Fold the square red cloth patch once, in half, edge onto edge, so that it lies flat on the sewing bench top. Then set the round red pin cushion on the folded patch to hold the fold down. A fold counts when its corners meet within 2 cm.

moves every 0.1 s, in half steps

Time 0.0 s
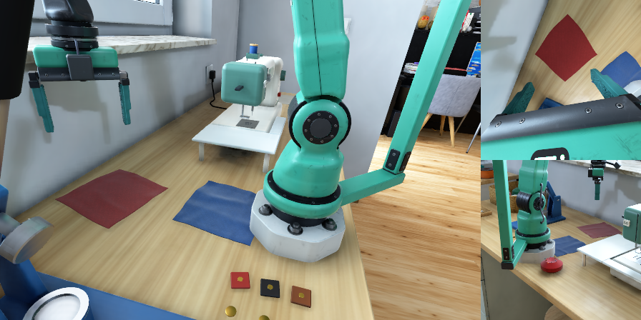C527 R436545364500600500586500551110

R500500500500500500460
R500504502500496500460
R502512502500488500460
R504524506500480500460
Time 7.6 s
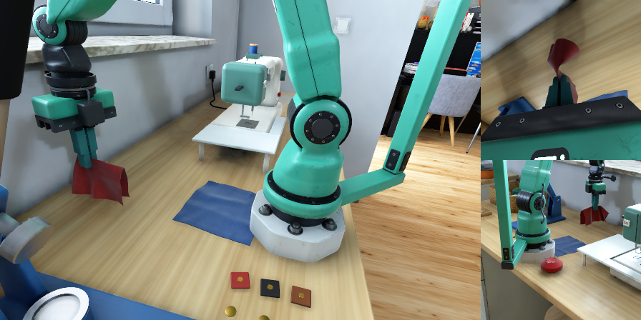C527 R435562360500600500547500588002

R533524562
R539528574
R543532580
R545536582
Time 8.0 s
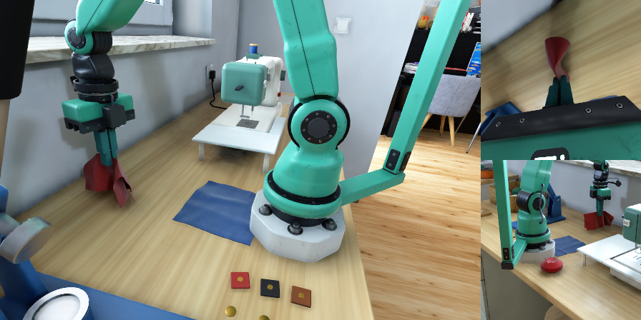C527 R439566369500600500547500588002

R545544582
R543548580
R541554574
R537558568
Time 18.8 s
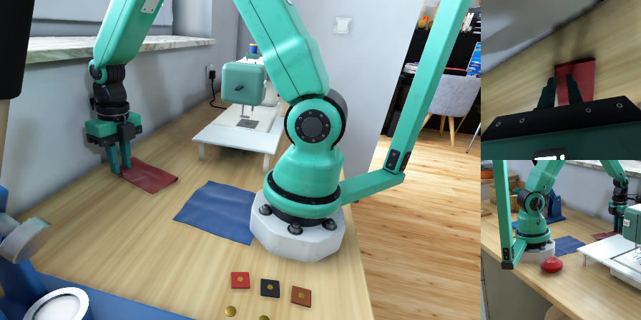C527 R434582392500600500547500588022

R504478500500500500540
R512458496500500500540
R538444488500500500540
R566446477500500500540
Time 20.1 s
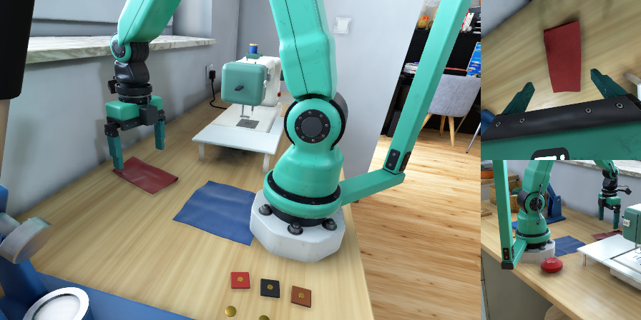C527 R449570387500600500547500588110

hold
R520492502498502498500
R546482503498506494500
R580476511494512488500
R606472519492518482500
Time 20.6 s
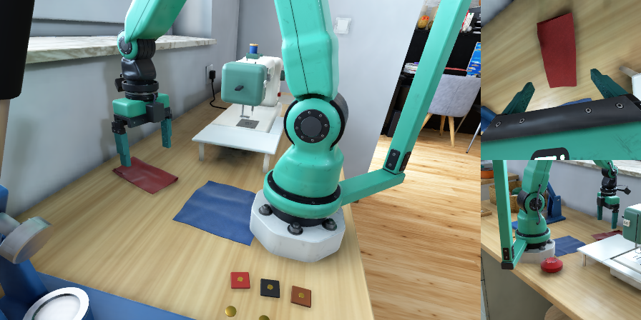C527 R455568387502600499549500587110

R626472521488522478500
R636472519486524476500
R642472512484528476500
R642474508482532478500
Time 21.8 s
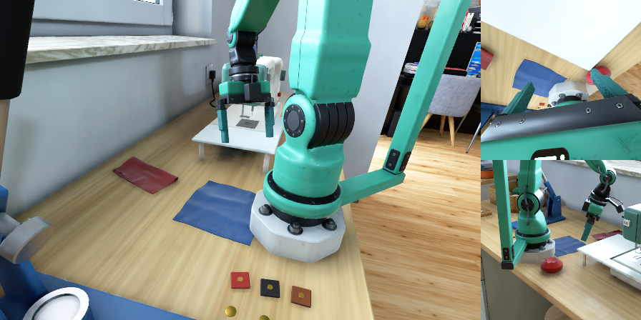C527 R511559398514595471590501544110

R574502525500548498500
R576502521500548498500
R578506513498548498500
R578508505496548498500
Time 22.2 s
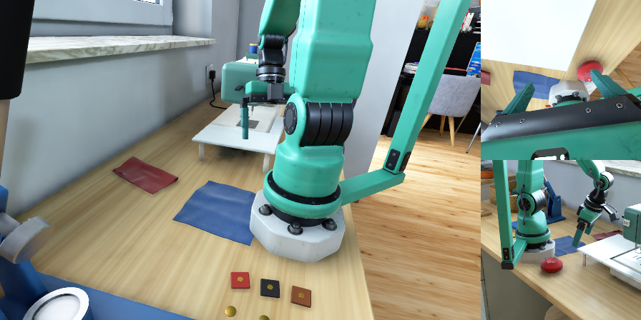C527 R524559402506594467598501519110

R576514495494546498500
R574516487490546498500
R570522479488544498500
R566526471486544500500
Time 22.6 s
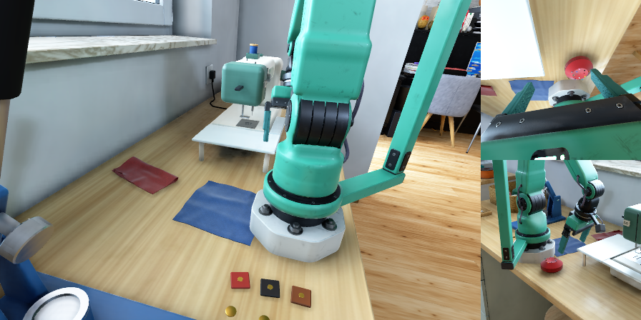C527 R537562400497593463600501493110

R560528465486542500500
R554530461484540502500
R544528464484536502500
R534524468486530502500
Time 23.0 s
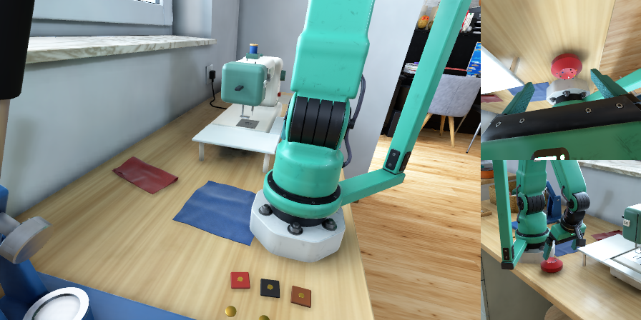C527 R546566395486589457596501471110

R520516478492520502500
hold
R502504496
R500502500
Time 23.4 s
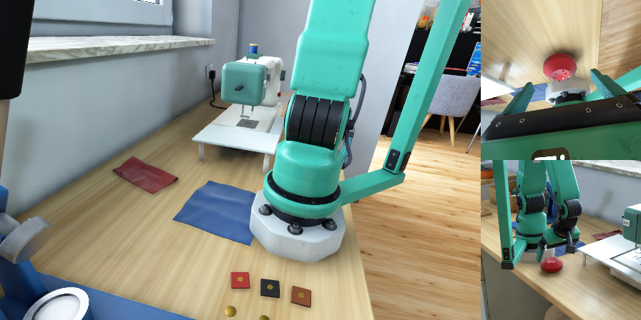C527 R549568392482588455593500463110

hold
hold
R496516494
R492534484
R488552474
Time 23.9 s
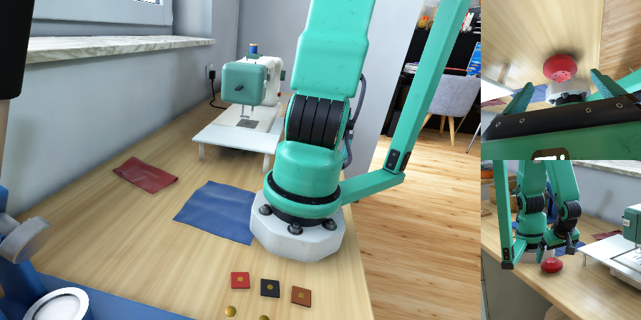C527 R548570391482588455593500463110

R486562468
R486560468500500500500
R488552472
R492534482
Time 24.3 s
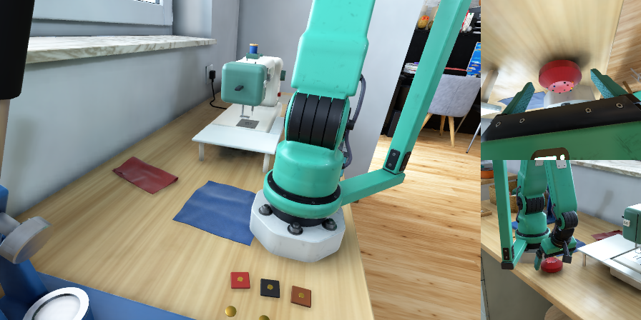C527 R546580386482587455593500463110

hold
hold
hold
hold
R500500500500500500460
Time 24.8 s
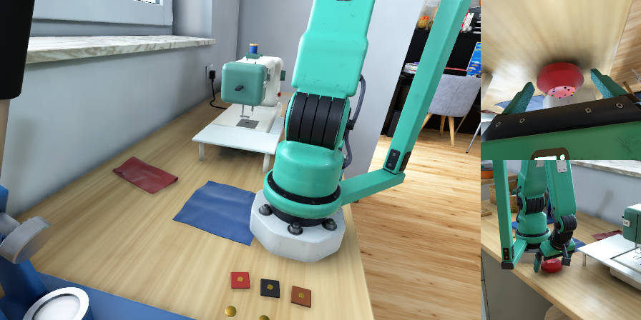C527 R546582385482588455593500463110

R500500500500500500460
R500500500500500500460
R500500500500500500469
hold
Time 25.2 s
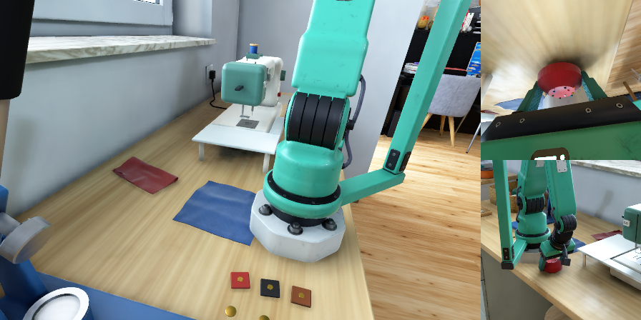C527 R546582385482588455593500463066

hold
hold
hold
R502484506
R504464512
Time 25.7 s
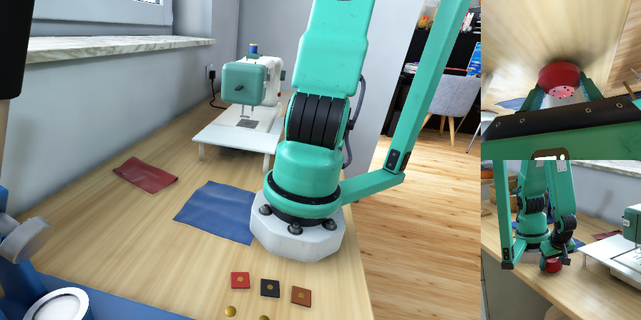C527 R546581385482587455593500463064

R508440520
R510422526
R510418526
R508426524
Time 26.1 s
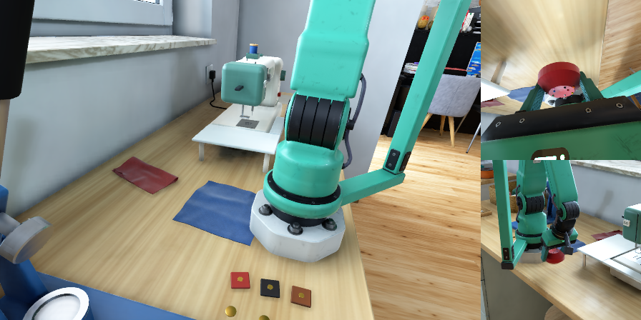C527 R547571389482588455593500463064

R506448516
hold
hold
hold
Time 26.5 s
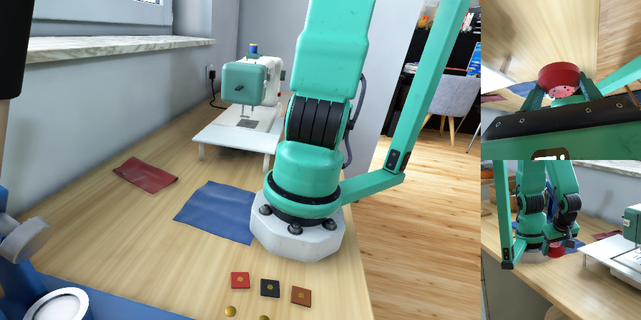C527 R548564391482588455593500463064

hold
hold
R490496512504490500500
R478490524508480498500
R462482538514468496500
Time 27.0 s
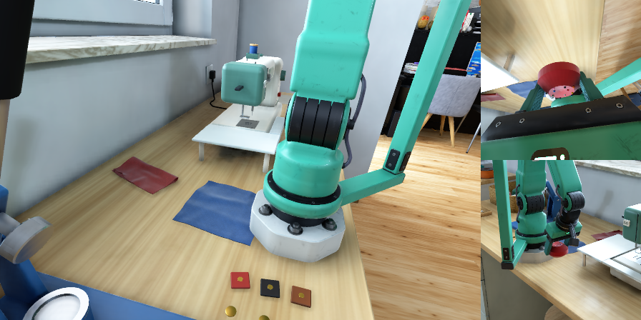C527 R547564392484588456594500467064

R450478545516462496500
R440478545518458496500
R434480541516456498500
R428482533514454500500
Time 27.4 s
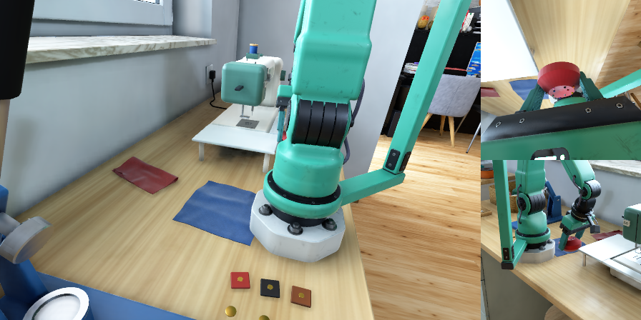C527 R536560400497593462600499491064

R424486523512452502500
R420488513510450502500
R418492503506450502500
R418494491504450502500
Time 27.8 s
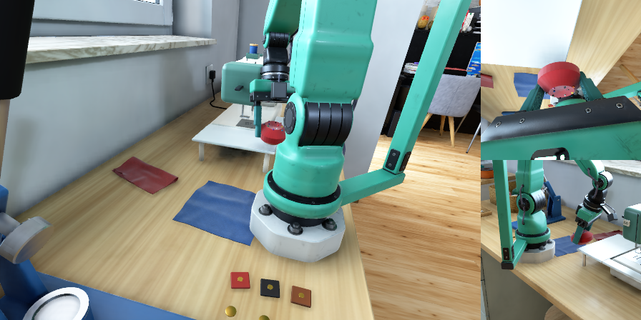C527 R524558402505594467599500515064

R420498483502452502500
R422498475500452502500
R424500469500450502500
R424502467500450502500
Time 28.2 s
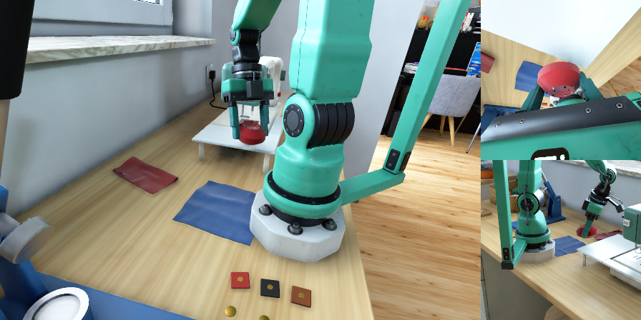C527 R511558398514595471591499541064

R422504469500450502500
R414510473502450502500
R406514479502452504500
R392520487504452506500
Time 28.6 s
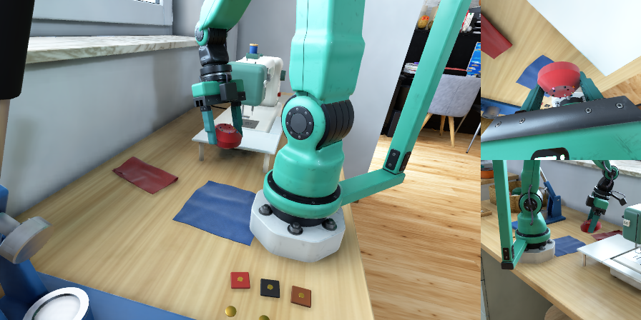C527 R497559393521595476577499564064

R380526495506454508500
R370530497506458510500
R364534499506462510500
R362536496506464510500
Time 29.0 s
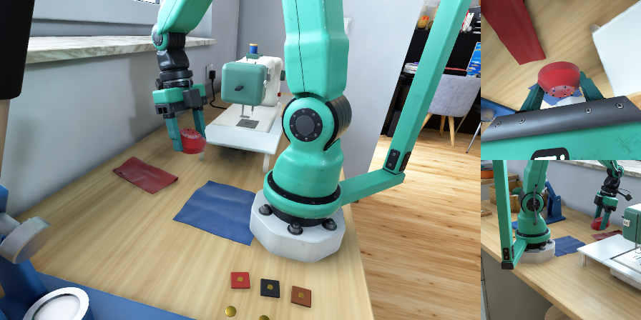C527 R474564391521597486557500582064

R366536491506466512500
R380532485504472510500
R400526483504476510500
R434518489
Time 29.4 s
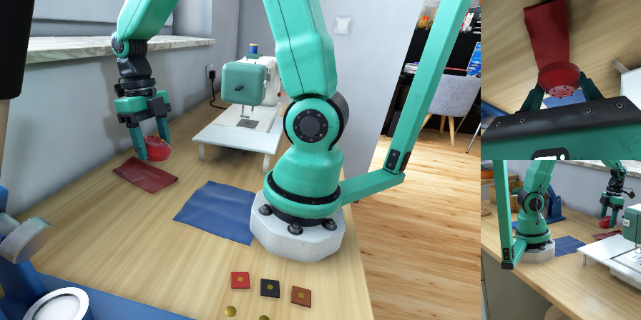C527 R457568389519598491545500589064

R464510494
hold
hold
hold
hold
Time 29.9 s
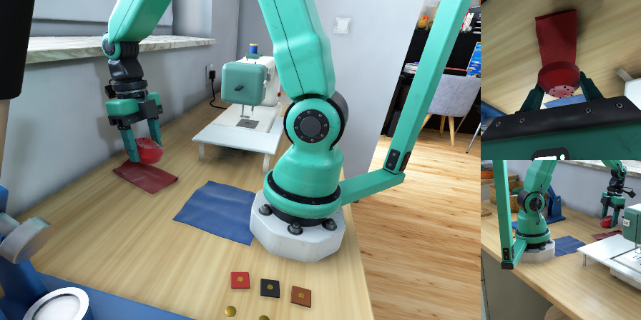C527 R452569388517598492542500591064

R496516504
R490534506
R486548506
R486552506
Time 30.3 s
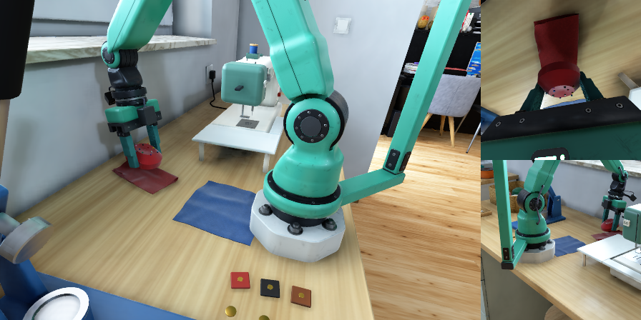C527 R451574389517598492542500591064

R490548504
R494538502
R498526502
hold
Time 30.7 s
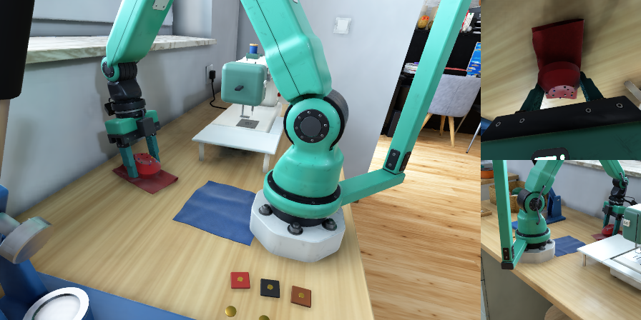C527 R450580390517598492542500591064

hold
hold
hold
R500500498500500500536
hold
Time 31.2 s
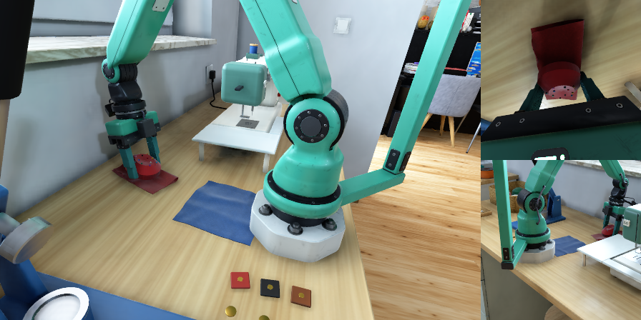C527 R450581390517598492542500591065

hold
hold
hold
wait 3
R498476502
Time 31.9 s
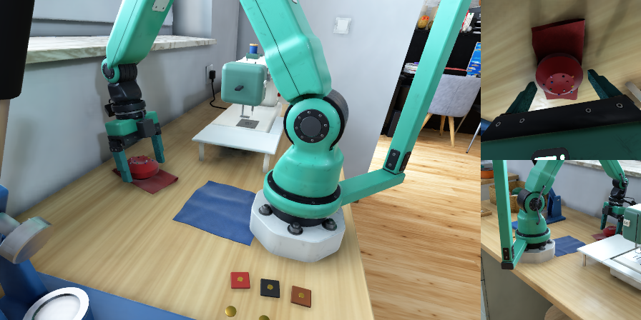C527 R450581389517598492542500591100

R498450502500500502500
R504418500502500506500
R514398494504500510500
R520398490506500514500
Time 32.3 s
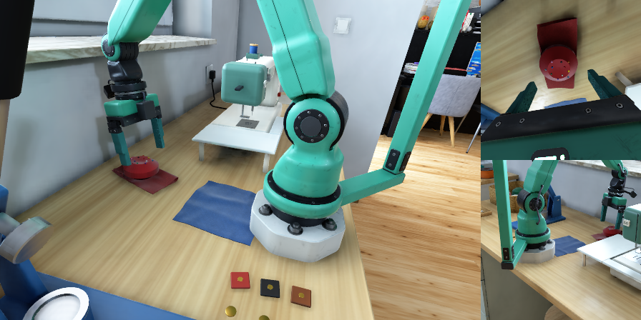C527 R450570389515599493542500591100

R522410490506500514500
R518442492
hold
R504488498
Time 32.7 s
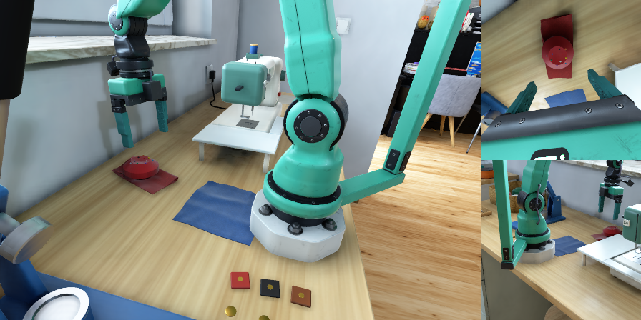C527 R453559388509600496542500591100

hold
hold
hold
R500500500
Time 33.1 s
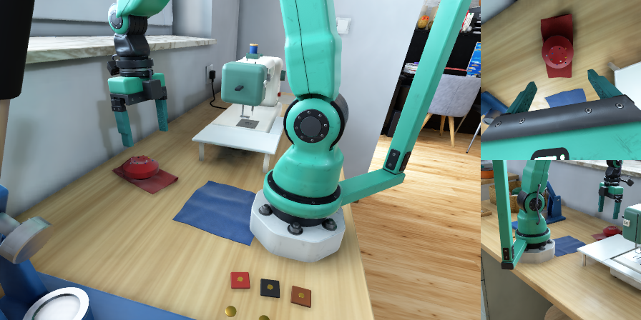C527 R453558388509600496542500591100

hold
hold
hold
hold
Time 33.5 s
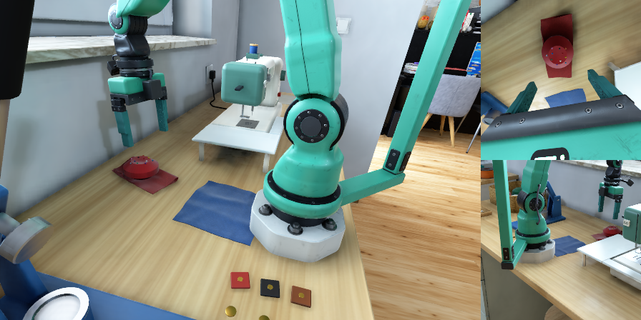C527 R453558388509600496542500591100

done
